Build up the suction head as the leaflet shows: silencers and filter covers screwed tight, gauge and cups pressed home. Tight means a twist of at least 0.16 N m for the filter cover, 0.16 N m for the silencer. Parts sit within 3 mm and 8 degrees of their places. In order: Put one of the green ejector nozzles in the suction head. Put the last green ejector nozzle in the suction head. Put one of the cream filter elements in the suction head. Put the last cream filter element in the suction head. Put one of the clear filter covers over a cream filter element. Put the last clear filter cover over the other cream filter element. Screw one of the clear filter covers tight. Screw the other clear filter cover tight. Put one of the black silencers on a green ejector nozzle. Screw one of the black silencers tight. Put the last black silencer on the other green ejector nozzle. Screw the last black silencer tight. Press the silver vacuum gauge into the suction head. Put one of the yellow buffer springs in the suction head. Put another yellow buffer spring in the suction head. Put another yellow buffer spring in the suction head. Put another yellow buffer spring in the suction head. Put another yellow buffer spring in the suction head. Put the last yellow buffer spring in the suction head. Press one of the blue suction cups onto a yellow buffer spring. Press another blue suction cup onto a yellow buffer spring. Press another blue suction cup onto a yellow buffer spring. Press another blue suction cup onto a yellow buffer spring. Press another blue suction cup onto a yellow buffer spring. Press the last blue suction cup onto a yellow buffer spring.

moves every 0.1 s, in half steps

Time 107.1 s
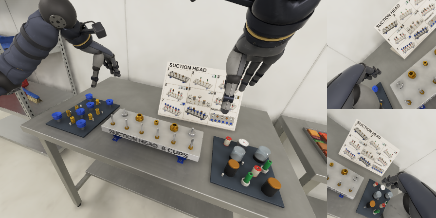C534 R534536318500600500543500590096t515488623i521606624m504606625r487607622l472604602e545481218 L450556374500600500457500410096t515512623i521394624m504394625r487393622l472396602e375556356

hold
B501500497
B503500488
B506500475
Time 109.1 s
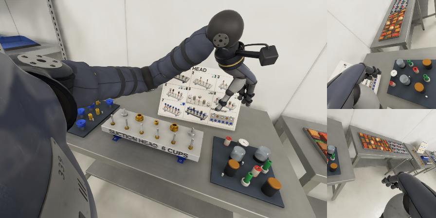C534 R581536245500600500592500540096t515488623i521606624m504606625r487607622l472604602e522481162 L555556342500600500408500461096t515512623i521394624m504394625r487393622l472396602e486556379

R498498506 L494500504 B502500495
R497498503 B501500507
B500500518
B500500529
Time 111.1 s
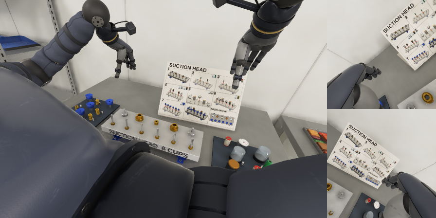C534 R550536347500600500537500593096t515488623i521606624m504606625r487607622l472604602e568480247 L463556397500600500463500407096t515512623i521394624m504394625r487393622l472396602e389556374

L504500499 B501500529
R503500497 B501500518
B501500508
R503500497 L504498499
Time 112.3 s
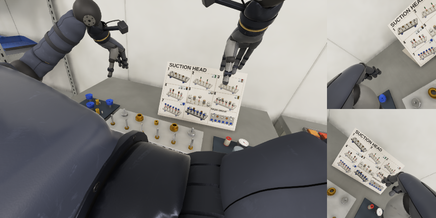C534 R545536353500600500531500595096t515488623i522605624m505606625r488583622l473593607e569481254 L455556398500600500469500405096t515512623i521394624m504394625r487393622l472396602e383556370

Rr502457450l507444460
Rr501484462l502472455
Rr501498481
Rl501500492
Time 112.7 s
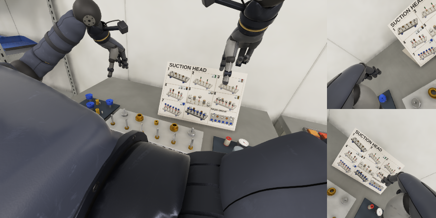C534 R545536353500600500531500595096t515488623i523606624m506606625r490540569l478539563e569481254 L455556398500600500469500405096t515512623i521394624m504394625r487393622l472396602e383556370

Rr500500496l501500496
Rr500500498 Lr500501500
Li501500500m501500500r500518501l500505503
Rl500500499 Li502500500r501547490l503533506
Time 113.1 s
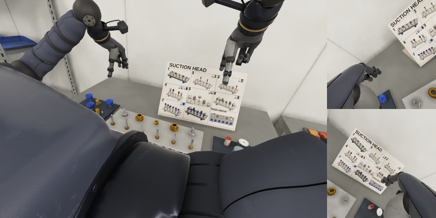C534 R545536353500600500531500595096t515488623i523606624m506606625r490540566l479539560e569481254 L455556398500600500469500405096t515512623i521394624m504394625r487398622l472397603e383556370

Li502500500m502500500r502562461l507560489
Lr502543450l507556460
Lr501516458l502528455
Lr501502481
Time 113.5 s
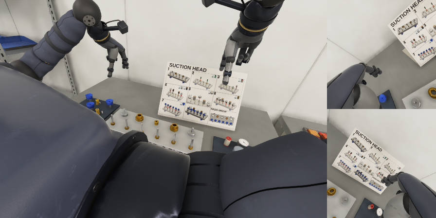C534 R545536353500600500531500595096t515488623i523606624m506606625r490540566l479539560e569481254 L455556398500600500469500405096t515512623i523394624m506394625r490459570l478462566e383556370

Ll501500492
Rt500503501i500494501m500497500 L498498501t500497501i500506501m500503500r500501498l501500496
R506500494t500511501i500485501m500488500 L490490501t500489501i500515501m500512500r500500499e487486500
R517502486t500512501i501486501m500488500 L477482505t500488501i501514501m500512500e468468498
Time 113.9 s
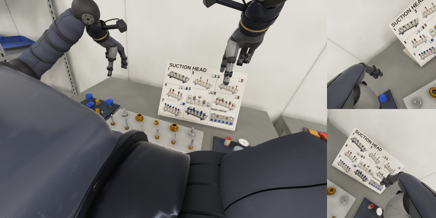C534 R546536352500600500531500595086t515495625i523594626m506598625r490540566l479539560e569481254 L453555398500600500469500405086t515505625i523406626m506402625r490460566l479461560e382555370

R531522471500498500500t500513500i501489500m500488500 L444486510t500487500i501511500m500512500e425460484
R541548459500496500500t500511500i500489500m500488500 L412496514t500489500i500511500m500512500e388458465
R547568455500494500500t500513500i500489500m500488500 L397506514500502500500t500488500i500509500m500512500e385476451
R547576455500494500500t500514500i500489500m500488500 L398512516t500494500i500504500m500505500e405496447
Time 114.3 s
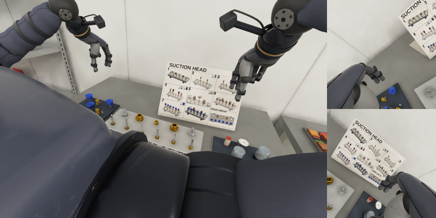C534 R555547343500600500528500596056t515510624i524580626m506583625r490540566l479539560e577492246 L435554401500600500468500405058t515490624i524418626m506416625r490460566l479461560e362548364

R547580455499494498500t500511500i500488500m500488500 L401520518t500496500i500502500m500505500e409504439
R545582458499494498500t500510500i500489500m500488500 L403524519i500502500m500502500l500500499
R534566468t500509500i500494500m500495500 L418522514t500490499i499506499m500506499r500500498l500500498
R526550475500496500500t500503500i500497500m500495500 L436520510500502500500t500498500i500501500m500501500r500500499l500500499
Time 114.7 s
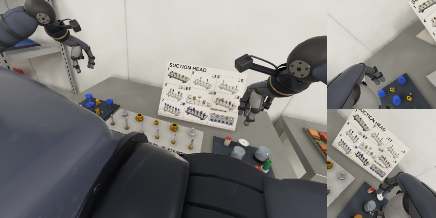C534 R564563335500600501525499597032t515523625i524569626m506572625r490540566l479539560e585515236 L416559404500600500468500405047t515484624i523422625m506421625r490460565l478461559e344548351

R523542480t500503500m500496500e509562476 L446522509i500499500r500500501e462504460
R521546481497496499500t500502499i500497499m500498499e491496471 L447524511r500500501l500500501
R529560472497496499500t501510498i499494499m500496499r500501498l500500498e475444462 L437536512
R536578463500496500500t500502500i500499500m500499500r500501500l501500500e471440463 L430546512
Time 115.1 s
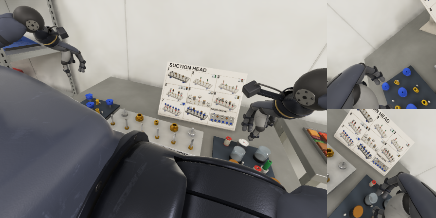C534 R570575330500600500521500598022t516529623i523564625m506567625r490540565l478539559e584518230 L403566407500600500467500406051t515486624i524420625m506420625r490460566l478461560e336548341

R541586457500496500500t500505499i500498499m500496499r500500499l500500499e476456472 L452544507
R541590457500494500500t499496501i500503500m500501500r500500501l500500501e485476486 L482536504l501500500
R539592464500494500500e496494493 L499520503
R533588471500496500500i500503501m500502501 L503506501
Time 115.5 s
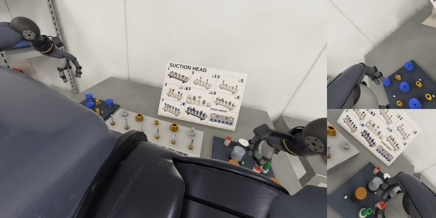C534 R578594322500600500517500599026t515526624i523567625m506567625r490540566l478539560e580512226 L399572408500600500467500406051t515487624i524420625m506420625r490460566l479461560e331546335

R517568482
R506542492
R501520496
R499506498
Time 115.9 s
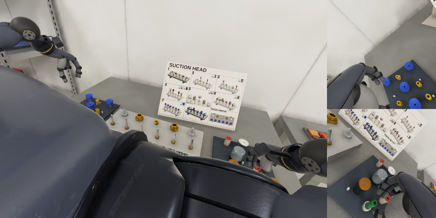C534 R579603320500600500517500599027t515526624i523568625m506568625r490540566l478539560e582515227 L399572408500600500467500406051t515487624i524420625m506420625r490460566l479461560e331545335

hold
hold
R500500500 L500500500
R499502503500498500500
R501516502
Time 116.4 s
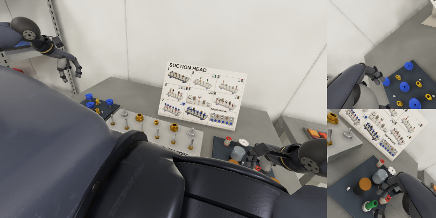C534 R579603320500600500516500599027t515526624i523568625m506568625r490540566l478539560e582515227 L399572408500600500467500406051t515487624i524420625m506420625r490460566l479461560e331546335

R501530504
R503538501 L500500500
R504534499
R501520497
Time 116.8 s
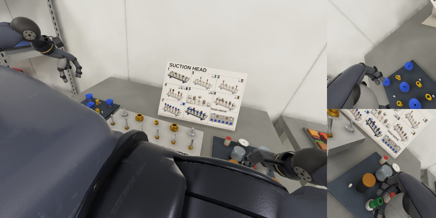C534 R580611320500600500516500599027t515526624i523568625m506568625r490540566l478539560e584520228 L399572408500600500467500406051t515487624i524420625m506420625r490460566l479461560e331546335

hold
R498500501499500498500
R500500500t500505500i500495500m500496500
Rm500495500
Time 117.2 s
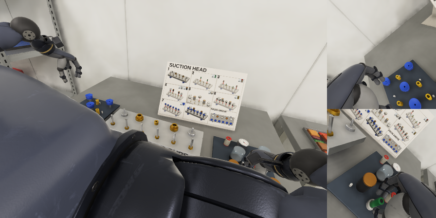C534 R580611320500600500516500599023t515528624i524565626m506566625r490540566l478539560e584521228 L399572408500600500467500406051t515487624i524420625m506420625r490460566l479461560e331546335

Rt500505500i500494500m500495500
Rt500504500i500494500m500495500
Rt500504500i500494500m500495500
Rt500504500i500494500m500495500
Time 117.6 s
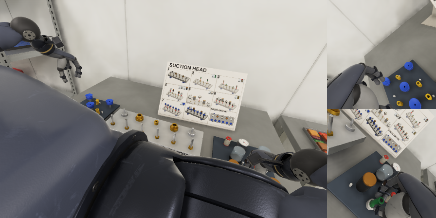C534 R580611320500600500516500599011t515533624i524559626m506559625r490540566l478539560e584521228 L399572408500600500467500406051t515487624i524420625m506420625r490460566l479461560e331546335

Rt500504500i500494500m500495500
Rt500499500i500499500m500495500
R500498500t501504499i499497499m500499499
R500490500t501509497i499496498m500498498r500500499l501500499
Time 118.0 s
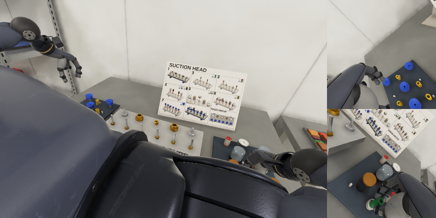C534 R580611320500600500516500599010t515532625i524557626m506556626r490540566l478539560e584521228 L399572408500600500467500406051t515487624i524420625m506420625r490460566l479461560e331546335

R497478499t501512497i499494498r500500497l501500497
R497462499m500497499
R500452500m500496498r500500497l501500497
R500458500r500500497l501500497
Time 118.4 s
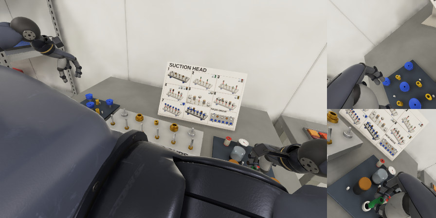C534 R580602320501600500516500599008t515534624i524557626m506557625r490540562l479539556e582515227 L399572408500600500467500406051t515487624i524420625m506420625r490460566l479461560e331546335

R500470500i498493497
R501484502r500500497l500500498
Rt502510497l500500498
R500500500r500501497l500500498
Rt502511497i499493498l500501498
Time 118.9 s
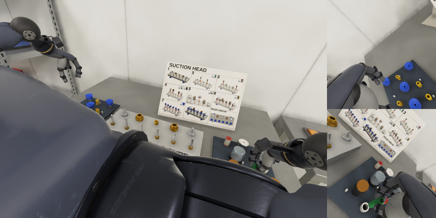C534 R580599320500600500516500599008t515534624i524557626m506557625r490540559l479539553e581513226 L399572408500600500467500406051t515487624i524420625m506420625r490460566l479461560e331546335

R498496501
R493484504r499501498l500501499
R483470512
R457458529
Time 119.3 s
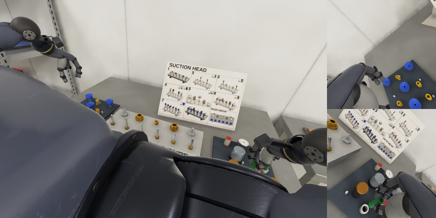C534 R578596322500600500516500599007t515534624i525557626m506557625r490541556l479540552e581512226 L399572408500600500467500406051t515487624i524420625m506420625r490460566l479461560e331546335

R430454544r500502499l500501499
R416460552
R415468555
R417474554e531674582
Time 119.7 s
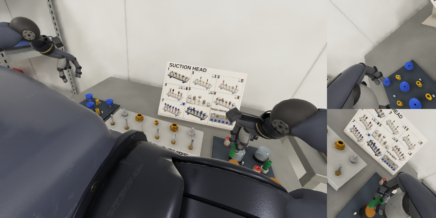C534 R561587332500600500516500599007t515534624i525557626m506557625r490543556l478541551e587531234 L399572408500600500467500406051t515487624i524420625m506420625r490460566l479461560e331546335

R419478554e513674611
R414480557500500500500e491648642
R404482561e477612655
R400484562
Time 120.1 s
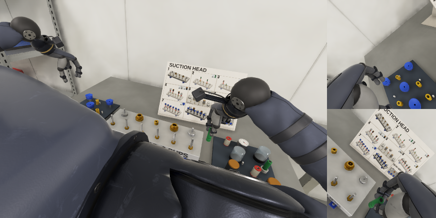C534 R542583345500600500516500599007t515534624i525557626m506557625r490543556l478541551e587563262 L399572408500600500467500406051t515487624i524420625m506420625r490460566l479461560e331546335

R402488561
R406490560 L499500498
R409490557
R409490557e441502610
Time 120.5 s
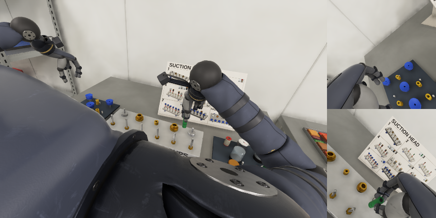C534 R524580356500600500516500599007t515534624i525557626m506557625r490543556l478541551e575571292 L399572408500600500467500406051t515487624i524420625m506420625r490460566l479461560e331545335

R408494559e446480599 L500500500
R408498561e441480591
R410500561e428488584
R407504557
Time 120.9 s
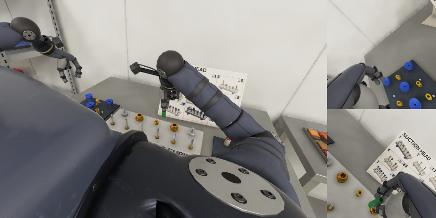C534 R502579371500600499516501599007t515534624i525557626m506557625r490543556l478541551e561568313 L399573408500600500467500406051t515487624i524420625m506420625r490460566l479461560e331546335

R407508556
R409518557
R413530556e435484546
R436538542e464472531
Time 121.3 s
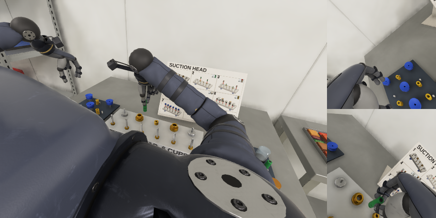C534 R482583384501600499516501599007t515535624i525557626m506557625r490543556l478541551e545566326 L399572408500600500467500406051t515487624i524420625m506420625r490460566l479461560e331546335

R469540521t503510497i498492497m500497499e492476513
R493532504e506492500
R502518499
R502510499
